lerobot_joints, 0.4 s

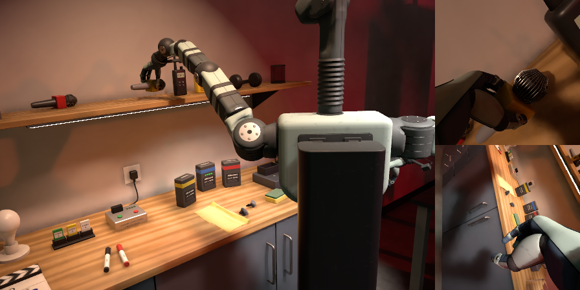R joints 97 80 73 115 42 -25 -136, 410 -252 1018, 18 12 -98, 8 99 14, 13, tips 13 22 105, 13 57 105, 5 37 62, -8 34 55. L joints 141 29 -20 26 37 -49 -21, 526 665 1414, 14 21 -97, -53 -81 -26, 45, tips 12 -11 105, 18 -69 105, 3 -70 105, -11 -65 103. Torso joints 845. Camera -874 137 1514, 95 18 -25, 17 -98 -6
{"right_j1.pos": 96.8, "right_j2.pos": 80.3, "right_j3.pos": 72.6, "right_j4.pos": 114.8, "right_j5.pos": 42.4, "right_j6.pos": -24.9, "right_j7.pos": -136.5, "right_grip.pos": 16, "right_thumb_x.pos": 12.7, "right_thumb_y.pos": 21.6, "right_thumb_z.pos": 104.7, "right_index_x.pos": 12.7, "right_index_y.pos": 56.8, "right_index_z.pos": 105.3, "right_middle_x.pos": 4.8, "right_middle_y.pos": 36.6, "right_middle_z.pos": 62.0, "right_ring_x.pos": -8.3, "right_ring_y.pos": 33.8, "right_ring_z.pos": 55.4, "left_j1.pos": 140.9, "left_j2.pos": 28.7, "left_j3.pos": -19.6, "left_j4.pos": 25.9, "left_j5.pos": 37.3, "left_j6.pos": -49.2, "left_j7.pos": -21.4, "left_grip.pos": 56, "left_thumb_x.pos": 12.3, "left_thumb_y.pos": -11.3, "left_thumb_z.pos": 104.7, "left_index_x.pos": 18.1, "left_index_y.pos": -69.3, "left_index_z.pos": 105.4, "left_middle_x.pos": 2.9, "left_middle_y.pos": -69.5, "left_middle_z.pos": 105.4, "left_ring_x.pos": -10.9, "left_ring_y.pos": -64.9, "left_ring_z.pos": 102.6, "t1.pos": 845.4}

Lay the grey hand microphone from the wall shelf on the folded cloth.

{"right_j1.pos": 96.8, "right_j2.pos": 80.1, "right_j3.pos": 72.6, "right_j4.pos": 114.7, "right_j5.pos": 42.3, "right_j6.pos": -24.8, "right_j7.pos": -136.4, "right_grip.pos": 16, "right_thumb_x.pos": 12.5, "right_thumb_y.pos": 21.4, "right_thumb_z.pos": 104.7, "right_index_x.pos": 12.9, "right_index_y.pos": 57.2, "right_index_z.pos": 104.9, "right_middle_x.pos": 4.7, "right_middle_y.pos": 36.7, "right_middle_z.pos": 62.1, "right_ring_x.pos": -8.3, "right_ring_y.pos": 33.8, "right_ring_z.pos": 55.5, "left_j1.pos": 165.7, "left_j2.pos": 28.7, "left_j3.pos": -4.5, "left_j4.pos": 62.3, "left_j5.pos": 46.4, "left_j6.pos": -28.2, "left_j7.pos": -31.1, "left_grip.pos": 38, "left_thumb_x.pos": 14.8, "left_thumb_y.pos": -43.9, "left_thumb_z.pos": 95.5, "left_index_x.pos": 17.5, "left_index_y.pos": -49.7, "left_index_z.pos": 102.3, "left_middle_x.pos": 3.1, "left_middle_y.pos": -57.9, "left_middle_z.pos": 103.2, "left_ring_x.pos": -10.6, "left_ring_y.pos": -65.2, "left_ring_z.pos": 102.5, "t1.pos": 845.6}
